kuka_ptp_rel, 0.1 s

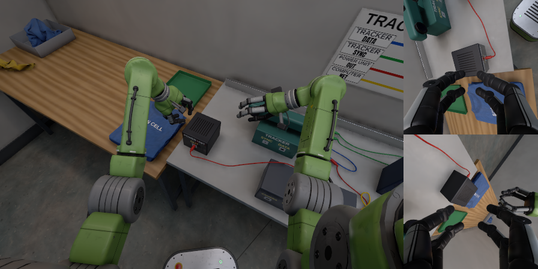R joints 26 -9 80 38 99 -130 -61, 559 -218 1128, 31 71 -64, -24 71 67, 59, tips 18 -37 147, 18 38 147, -18 21 147, -18 -22 146. L joints -12 3 67 48 63 -126 11, 591 11 1112, 21 -37 -91, -57 71 -42, 20, tips 18 18 146, 18 -18 147, -18 -18 147, -18 18 147. Torso joints 831. Base. Head -6 55. Camera 106 -9 1667, 57 -6 -82, -11 -99 0

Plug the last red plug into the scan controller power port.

R: PTP_REL {A1 0.02, A2 0.19, A3 -0.07, A4 -0.13, A5 0.02, A6 -0.03, A7 0.01}
R: GRIP(59.1)
L: PTP_REL {A1 -0.80, A2 0.24, A3 -0.94, A4 1.43, A5 -0.70, A6 -1.25, A7 -7.06}
L: GRIP(19.8)
